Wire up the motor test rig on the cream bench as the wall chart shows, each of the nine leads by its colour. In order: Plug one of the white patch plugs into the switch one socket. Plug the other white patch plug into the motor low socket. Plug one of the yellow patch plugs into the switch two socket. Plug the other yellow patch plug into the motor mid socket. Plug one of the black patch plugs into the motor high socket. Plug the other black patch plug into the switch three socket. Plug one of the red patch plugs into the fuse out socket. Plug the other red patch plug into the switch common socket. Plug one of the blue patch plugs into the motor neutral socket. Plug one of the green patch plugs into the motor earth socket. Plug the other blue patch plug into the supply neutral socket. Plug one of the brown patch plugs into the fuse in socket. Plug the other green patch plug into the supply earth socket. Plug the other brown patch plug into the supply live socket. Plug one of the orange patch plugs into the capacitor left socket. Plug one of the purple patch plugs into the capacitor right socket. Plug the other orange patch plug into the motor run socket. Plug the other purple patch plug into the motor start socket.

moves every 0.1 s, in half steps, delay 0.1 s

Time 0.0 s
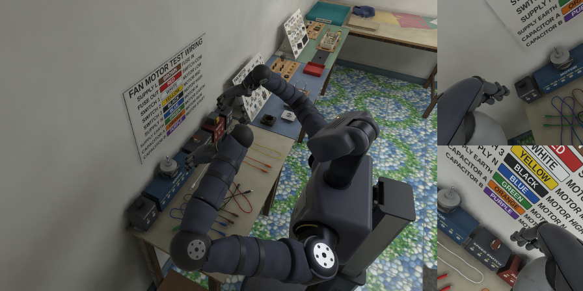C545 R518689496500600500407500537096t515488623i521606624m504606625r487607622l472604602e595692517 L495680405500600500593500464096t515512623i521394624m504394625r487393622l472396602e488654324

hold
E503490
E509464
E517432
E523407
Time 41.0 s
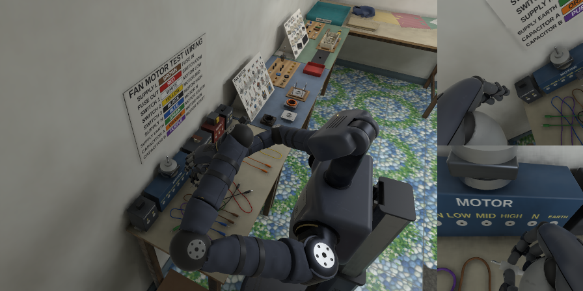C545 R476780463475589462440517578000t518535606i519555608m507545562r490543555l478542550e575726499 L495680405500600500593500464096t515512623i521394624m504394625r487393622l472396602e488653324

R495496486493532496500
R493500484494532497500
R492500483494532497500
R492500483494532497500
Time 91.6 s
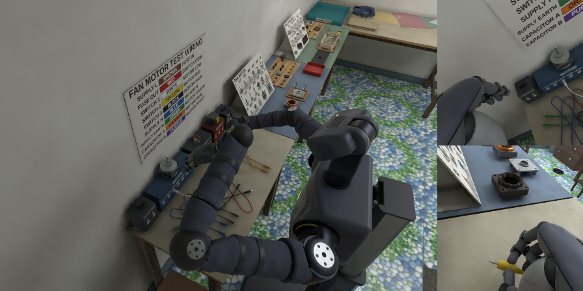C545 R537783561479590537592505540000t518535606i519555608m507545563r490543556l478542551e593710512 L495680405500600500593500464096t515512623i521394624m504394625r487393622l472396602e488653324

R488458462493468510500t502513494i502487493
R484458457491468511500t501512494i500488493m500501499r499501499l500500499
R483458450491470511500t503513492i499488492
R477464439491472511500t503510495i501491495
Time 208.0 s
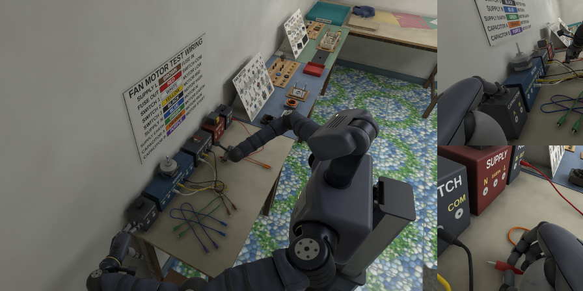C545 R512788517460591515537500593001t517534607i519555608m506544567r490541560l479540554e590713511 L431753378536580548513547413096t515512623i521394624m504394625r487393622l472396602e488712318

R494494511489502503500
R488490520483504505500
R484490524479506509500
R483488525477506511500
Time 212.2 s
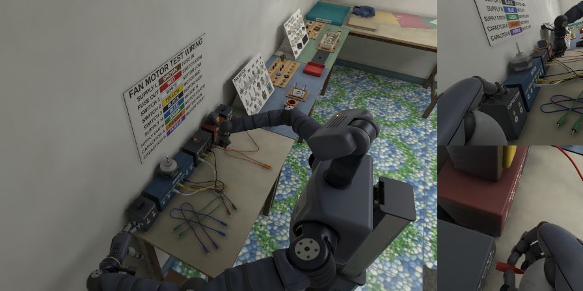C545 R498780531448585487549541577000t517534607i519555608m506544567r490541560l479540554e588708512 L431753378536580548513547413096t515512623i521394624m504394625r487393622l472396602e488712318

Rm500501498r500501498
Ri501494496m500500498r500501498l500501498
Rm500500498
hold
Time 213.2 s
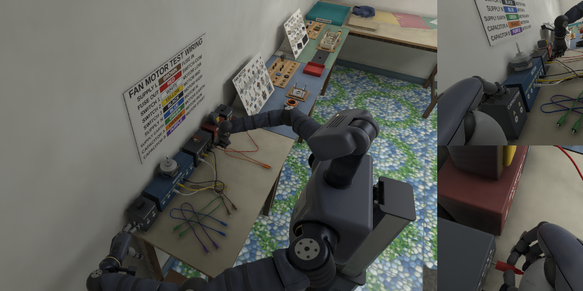C545 R498781531448585487549541577000t517534607i520555608m506545563r490543556l478542551e588708512 L431753378536580548513547413096t515512623i521394624m504394625r487393622l472396602e488712318

R494498497t502513493i500487491
R492498497t502515491i499485490
R492498500t504517490i501484488
R493500504t503512494i502487492m500501499r499501499l500501499
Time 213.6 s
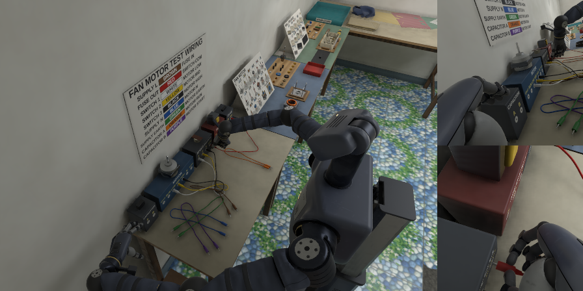C545 R498781531448585487549542577000t516535607i519555608m506545563r490543556l478542551e587709512 L431753378536580548513547413096t515512623i521394624m504394625r487393622l472396602e488712318

R491500505
R489500505t504515492i503485490
R487500507t504517490i503483488l500499500
R486500508t505519489i504482486
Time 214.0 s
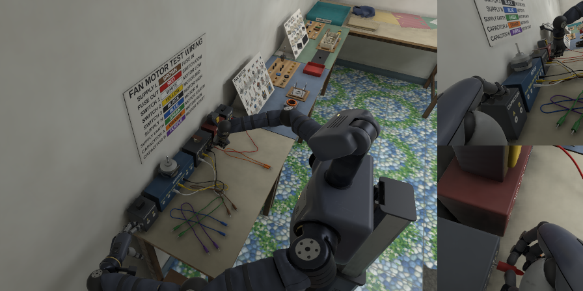C545 R497781531449585487549541577001t516535607i519555609m506546562r490543555l478543550e586709511 L431753378536580548513547413096t515512623i521394624m504394625r487393622l472396602e488712318

R484500510t505521488i504480485
R486502508t506521487i505479484
R486502508
R484502510
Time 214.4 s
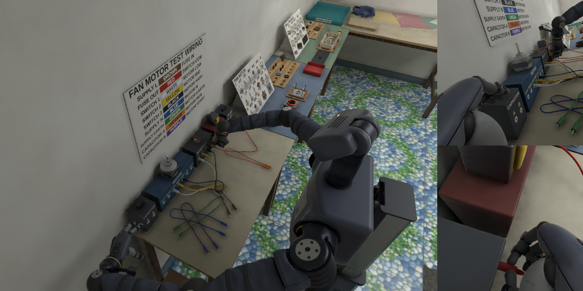C545 R496781532449585487549541577000t515535606i519555609m506546562r489543555l478542550e585709511 L431753378536580548513547413096t515512623i521394624m504394625r487393622l472396602e488712318

R481502510
R481502510t506521487
hold
hold
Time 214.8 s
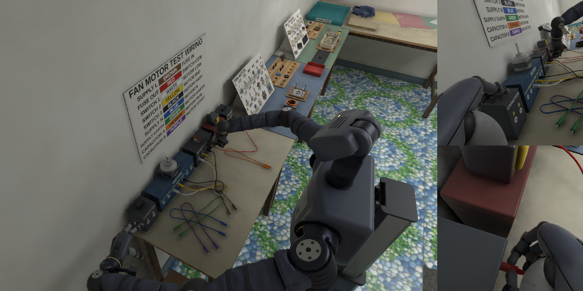C545 R495781532449585487549541577000t514535606i518555609m506546562r489543555l478542550e584709511 L431753378536580548513547413096t515512623i521394624m504394625r487393622l472396602e488712318

R484502510
R489502508
R491502505
R494502506
R497502503
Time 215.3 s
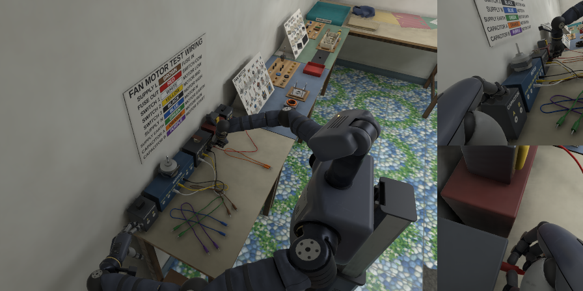C545 R495781532448585487549541577000t514535606i518556609m506546562r489543555l478542550e584709511 L431753378536580548513547413096t515512623i521394624m504394625r487393622l472396602e488712318

R500502500
R503504497
R506502497
R509502495
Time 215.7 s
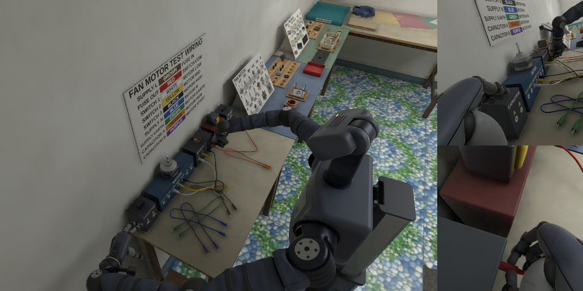C545 R496781532448585487549541577000t515535606i518555609m506546562r489543555l478542550e585709511 L431753378536580548514547413096t515512623i521394624m504394625r487393622l472396602e488712318

R509500497
L501498501
R507500499
Rt504522486i505480484
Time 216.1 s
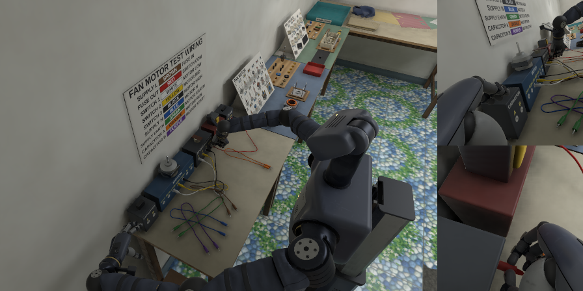C545 R496781532448585487549542577000t516535606i519555609m506546562r489543555l478542550e586709511 L431753378536580548514547413096t515512623i521394624m504394625r487393622l472396602e488712318

hold
hold
R501498499500500500500
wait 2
L501500499
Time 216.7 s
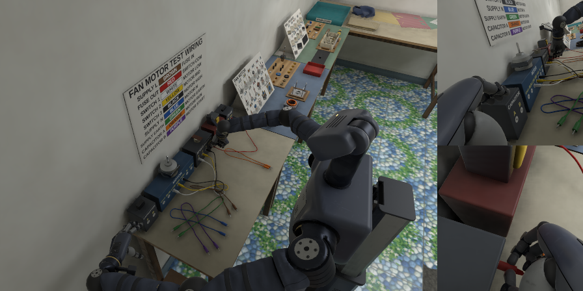C545 R496781532448585487549542577000t516535606i519555609m506546562r489543555l478542550e586709511 L431753378536580548513547413096t515512623i521394624m504394625r487393622l472396602e488712318

R501498499
hold
hold
Rt503521486
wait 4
Rt502518489i504483488
Rt501507496i502493496
Rt500499500i500501500
Rt500498500i499502500
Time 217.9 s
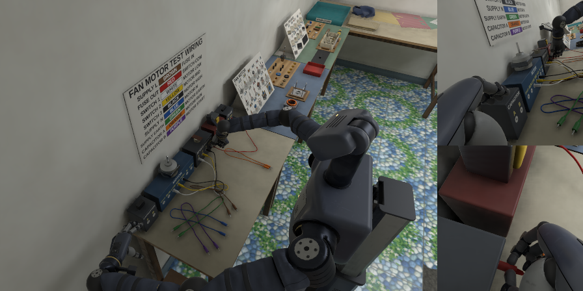C545 R496781532448585487549542577000t516535606i519555609m506546562r489543555l478542550e586709511 L431753378536580548513547413096t515512623i521394624m504394625r487393622l472396602e488712318

Rt500496501i499503500
Rt500495500i499504499
Rt501492500i499511498m500499505r500499502l500499501
Rt501496500m500498507r500498506l501498505
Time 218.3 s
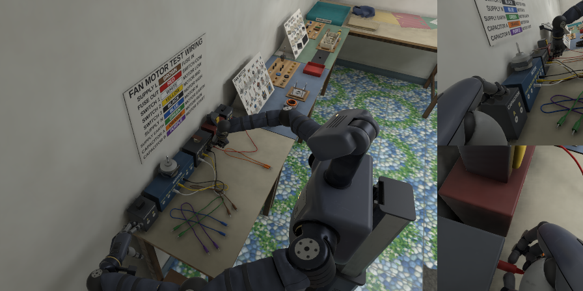C545 R496780532448585487549542577007t516530607i518560609m506545562r489543555l478542550e586709511 L431753378536580548513547413096t515512623i521394624m504394625r487393622l472396602e488712318

R500500500t501498500i499505499m500498507r500498504l501499504
Rm500499507r500498506l501499506
Ri500499500m500500505r500499505
Rl501499504
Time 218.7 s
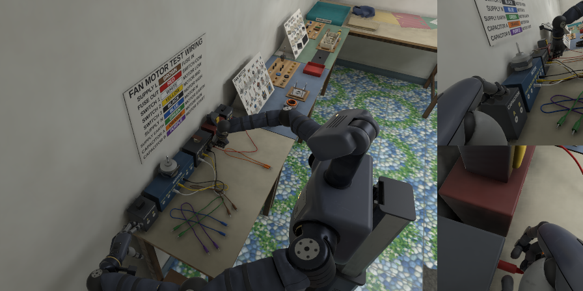C545 R496781532448585487549542577013t517527607i517567608m506543572r490540562l478540556e586709511 L431753378536580548513547413096t515512623i521394624m504394625r487393622l472396602e488712318

R500500500
Rm500500501r500500502
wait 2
R516486502503500506500
R533470499505502509500
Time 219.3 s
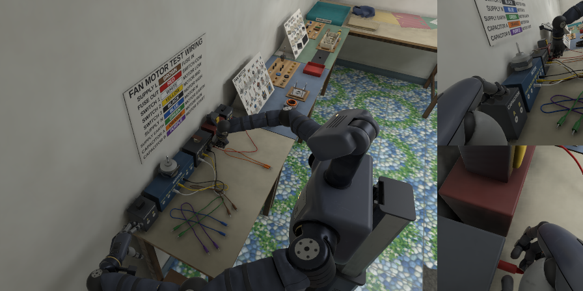C545 R496781532448585487549542577013t517527607i517567608m506543574r490540566l479539559e586709511 L431753378536580548513547413096t515512623i521394624m504394625r487393622l472396602e488712318

R550458488504504507500
R557452473503508503500
R549462450500518500500
R534478431500530497500
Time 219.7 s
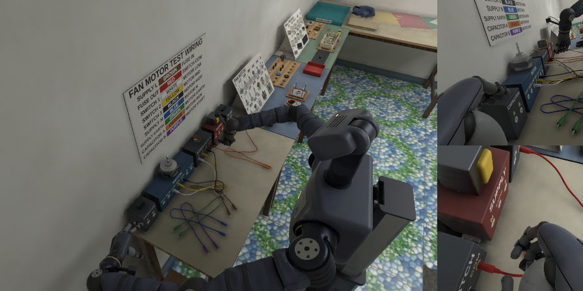C545 R505772529444582492549541577013t517527607i517567608m506543574r490540566l479539559e597704515 L431753378536580548513547413096t515512623i521394624m504394625r487393622l472396602e488712318

R519488424500534497500
R509492425501534499500
R506496428501534499500
R507498432500534497500
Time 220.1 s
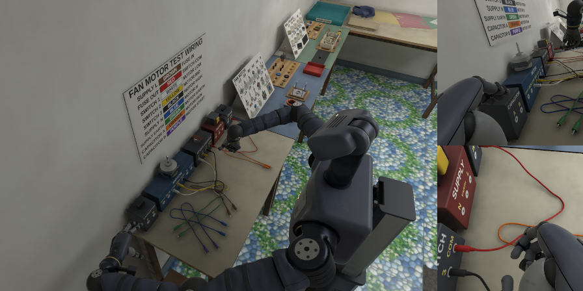C545 R511769514444583506566540563013t517527607i517567608m506543574r490540566l479539559e596705514 L431753378536580548513547413096t515512623i521394624m504394625r487393622l472396602e488712318

R504498435500534497500
R500498436500534497500
R500498436500534497500
R501498441502534496500e447512479
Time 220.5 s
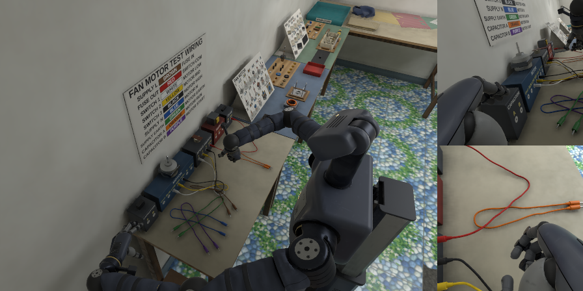C545 R512768500449584520581539544013t517527607i517567608m506543574r490540566l479539559e586711511 L431753378536580548513547413096t515512623i521394624m504394625r487393622l472396602e488712318

R503498445502534496500e447502482
R502498448500534497500e449498482
R502502451500534497500e452500479
R501502452502534496500e452498476
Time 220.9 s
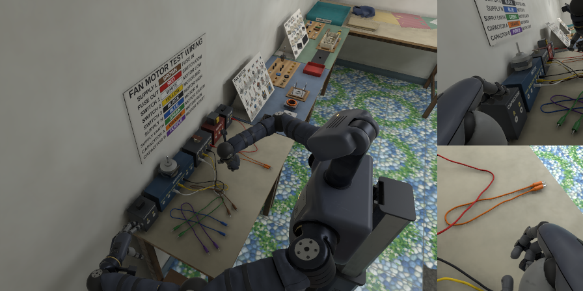C545 R513768488458584533590537522013t517527607i517567608m506543574r490540566l479539559e575713506 L431753378536580548513547413096t515512623i521394624m504394625r487393622l472396602e488712318

R501504452500534494500e452498476
R500502453500534494500e457496478
R501502455500534494500e459494478
R499502456499534496500e462492478
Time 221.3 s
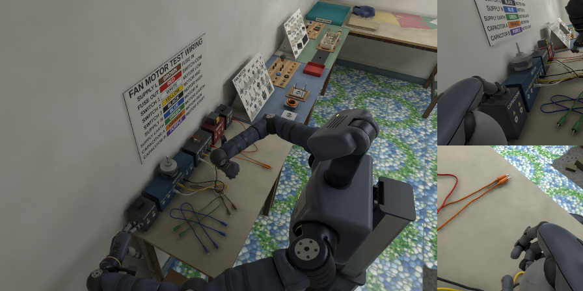C545 R514768478471585543594533498013t517527607i517567608m506543574r490540566l479539559e565712501 L431753378536580548513547413096t515512623i521394624m504394625r487393622l472396602e488712318

R499504456497534494500e466494480
R499504456497534494500e469492480
R499504459497534494500e471490481
R501504460497534494500e473488484
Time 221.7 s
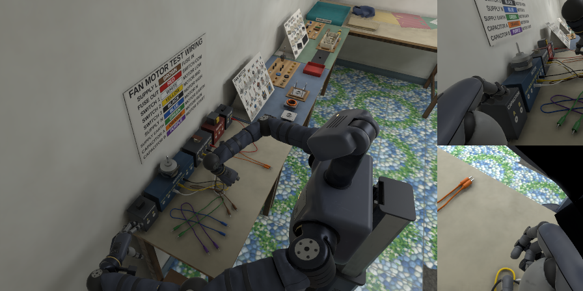C545 R514769469487587548592529473013t517527607i517567608m506543574r490540566l479539559e557711496 L431753378536580548514547413096t515512623i521394624m504394625r487393622l472396602e488712318

R499504462497532494500e478490485
R498504463496532496500e479488487
R496504465496534496500e482488487
R496502467496534496500e485488490
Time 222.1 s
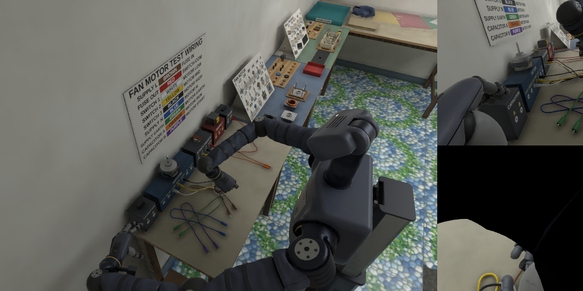C545 R515770460502588548583525450013t517527607i517567608m506543574r490540566l479539559e551708493 L431753378536580548513547413096t515512623i521394624m504394625r487393622l472396602e488712318

R496504467496534496500e486488491
R496506467496534496500
R495504466496534496500
R495504466494532497500
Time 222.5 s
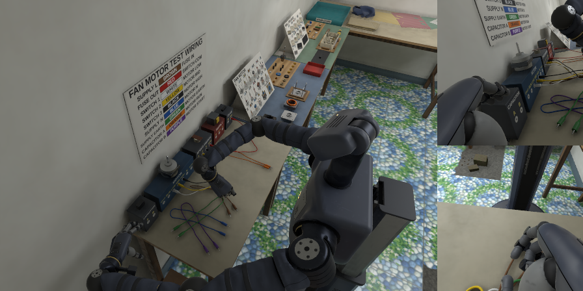C545 R515771453518588543568521430013t517527607i517567608m506543574r490540566l479539559e548706490 L431753378536580548513547413096t515512623i521394624m504394625r487393622l472396602e488712318

R494506467494532497500
R492506469494534497500
R495506469496534498500
R495508469496534498500
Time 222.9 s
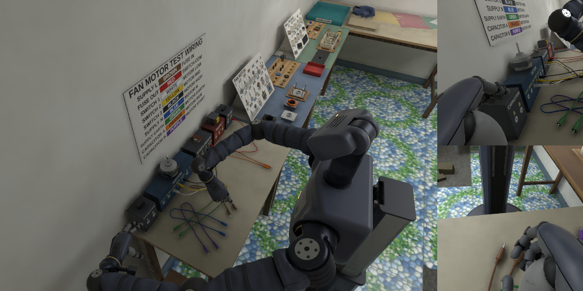C545 R514772445530589534549516414013t517527607i517567608m506543574r490540566l479539559e548709489 L431753378536580548513547413096t515512623i521394624m504394625r487393622l472396602e488712318

R494508470494534500500
R493510473494534500500
R495510474494534500500
R495512474494534500500
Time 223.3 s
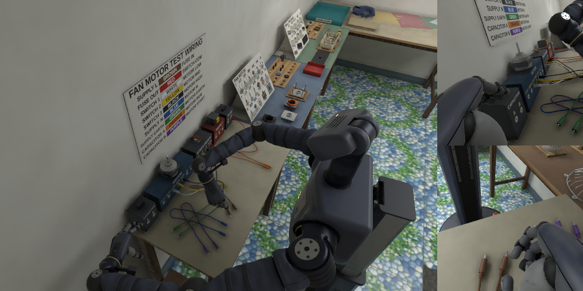C545 R513774438538590521525512404013t517527607i517567608m506543574r490540566l479539559e550713489 L431753378536580548513547413096t515512623i521394624m504394625r487393622l472396602e488712318

R496514473494532500500
R493514473494534500500
R495514474494534500500
R493514476493534501500
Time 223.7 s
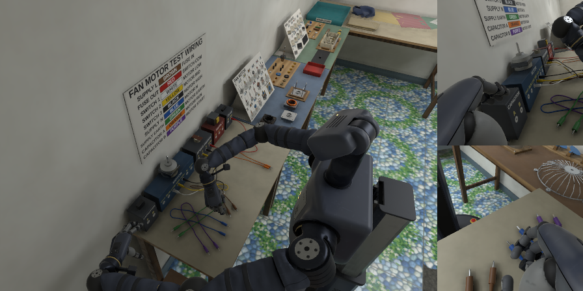C545 R511777431543590507499509400013t517527607i517567608m506543574r490540566l479539559e554716491 L431753378536580548513547413096t515512623i521394624m504394625r487393622l472396602e488712318

R495516477493534501500
R495516477496534501500
R495516477496534501500
R493516479494532503500
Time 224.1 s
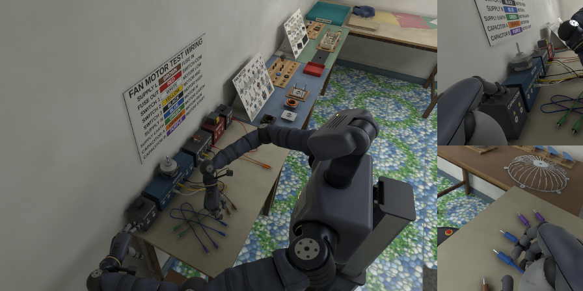C545 R510780425542590493474504404013t517527607i517567608m506543574r490540566l479539559e559720493 L431753378536580548513547413096t515512623i521394624m504394625r487393622l472396602e488712318

R493516481494528503500
R495512486497524503500
R496510490499520501500
R499508493499512501500
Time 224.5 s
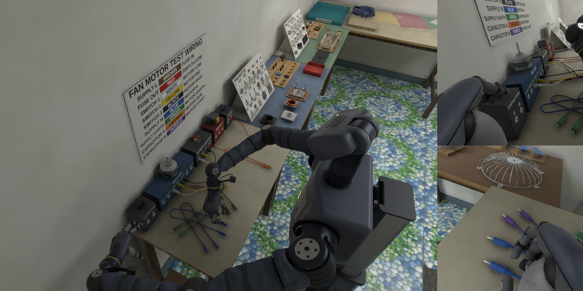C545 R508784421538590481453501412013t517527607i517567608m506543574r490540566l479539559e563722494 L431753378536580548513547413096t515512623i521394624m504394625r487393622l472396602e488712318

R500504497499506501500
hold
R500500500
hold
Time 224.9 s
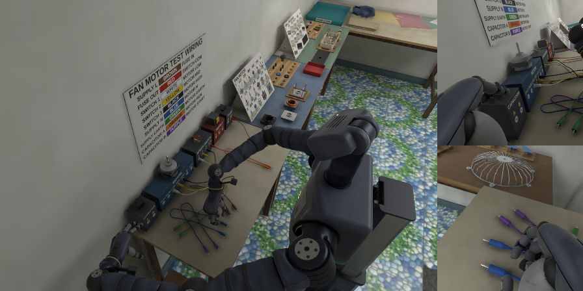C545 R508785420536590478448500415013t517527607i517567608m506543574r490540566l479539559e565723495 L431753378536580548513547413096t515512623i521394624m504394625r487393622l472396602e488712318

R501502499
R504508499
R507514496500498500500
R507516496
R507518496
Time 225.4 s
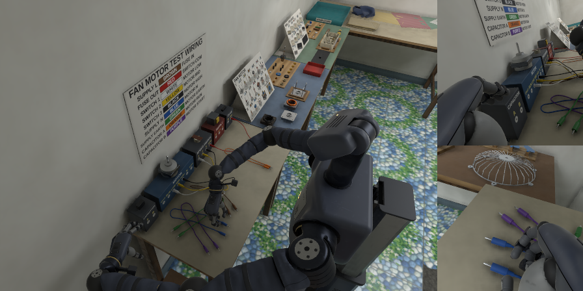C545 R509787419536590478449500414013t517527607i517567608m506543574r490540566l479539559e565724495 L431753378536580548513547413096t515512623i521394624m504394625r487393622l472396602e488712318

R507518496
R507514496500498500500
R506508497
R501502499
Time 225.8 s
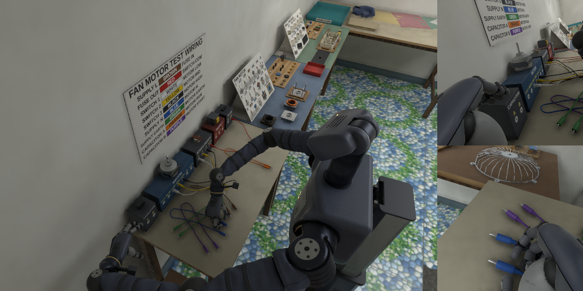C545 R511790418537590478449500414013t517527607i517567608m506543574r490540566l479539559e566726494 L431753378536580548513547413096t515512623i521394624m504394625r487393622l472396602e488712318

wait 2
R500500500
R500502500
R500504500
R500506500
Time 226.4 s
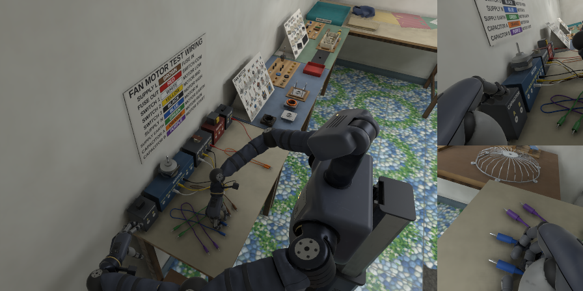C545 R511791418537590478449500414013t517527607i517567608m506543574r490540566l479539559e566726494 L431753378536580548513547413096t515512623i521394624m504394625r487393622l472396602e488712318

R500506500
R500506500
R500506500
R500506500
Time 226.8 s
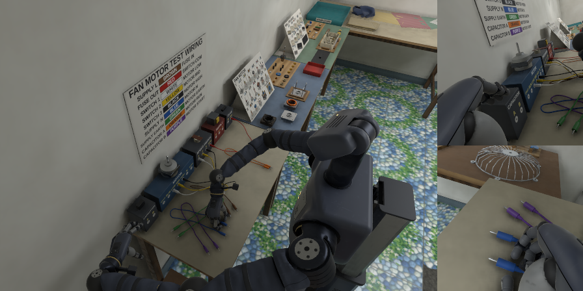C545 R510792418537590478449500414013t517527606i517567608m506543574r490540566l479539559e566726493 L431753378536580548513547413096t515512623i521394624m504394625r487393622l472396602e488712318

R500500500
Rt500501500
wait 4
Rt500504500i500495500
hold
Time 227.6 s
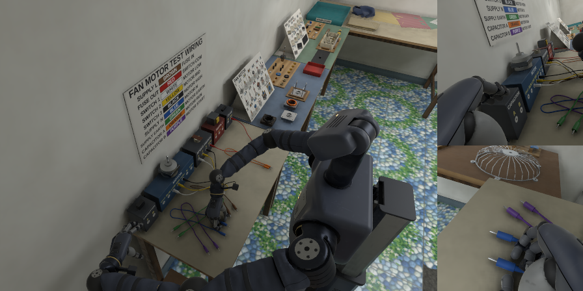C545 R510792418537590478449500414012t517528606i517567608m506543574r490540566l479539559e565727493 L431753378536580548513547413096t515512623i521394624m504394625r487393622l472396602e488712318

Rt500504500i501495500
Ri501495500
Ri501495500
Rt500502500i500495500
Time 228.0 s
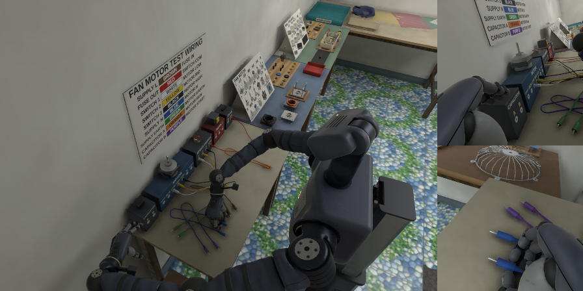C545 R510792418537590478449500414005t517532606i518561608m506543574r490540566l479539559e565727493 L431753378536580548513547413096t515512623i521394624m504394625r487393622l472396602e488712318

Rt500503500i500495500
Rt500503500i500497500
Rt500500499i500498499m500500499r500500499
R503502500t501502498i501497497m500500497r500500497l500501498
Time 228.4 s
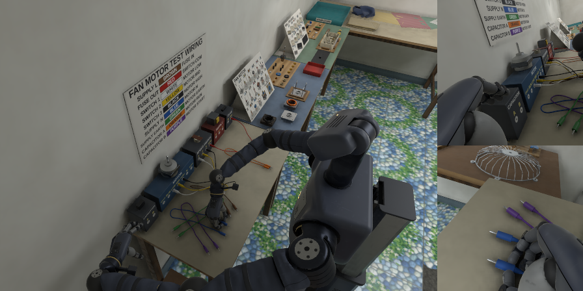C545 R510792418537590478449500414001t517534607i518557609m506543574r490540566l479539559e565727493 L431753378536580548513547413096t515512623i521394624m504394625r487393622l472396602e488712318

Rl501500497
R500502500t501504498i501496498m500500497r500500497
R500502500t500503499m500500497r500500497l500500498
R500502500m500500497l500500498
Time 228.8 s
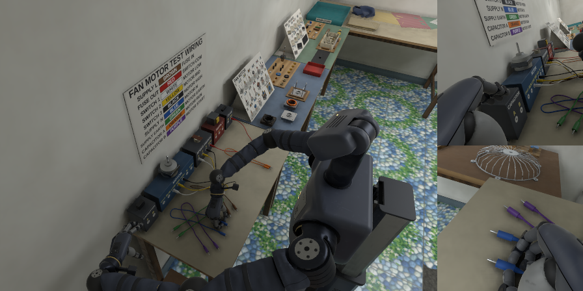C545 R511792418537590478449500414001t518534606i519557607m506543571r490540563l479539557e566727493 L431753378536580548513547413096t515512623i521394624m504394625r487393622l472396602e488712318

Rm500500497r500500497l500500498
Rm500500497l500501498
hold
Rm500501498r500501498l500501498
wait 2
